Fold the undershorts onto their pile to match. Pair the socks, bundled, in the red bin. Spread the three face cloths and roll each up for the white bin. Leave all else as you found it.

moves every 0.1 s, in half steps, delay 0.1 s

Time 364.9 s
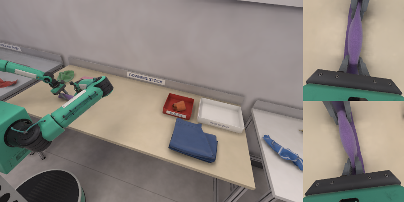C538 R372718519472592529531480593011e445627442 L339720527540592506468520407029e236630499

L499494497500500500490
L501496498
hold
L501498498502500501493
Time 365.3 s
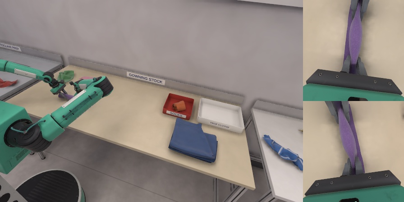C538 R372718519472592529531480593011e445627442 L339719527540592506468520407020e235630499

hold
L499496497
hold
L501496498500500500493
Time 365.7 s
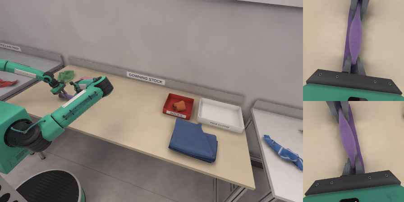C538 R372718519472592529531480593011e445627442 L339719527540592507468521407014e236630499

hold
hold
hold
L498498499500500500496
hold
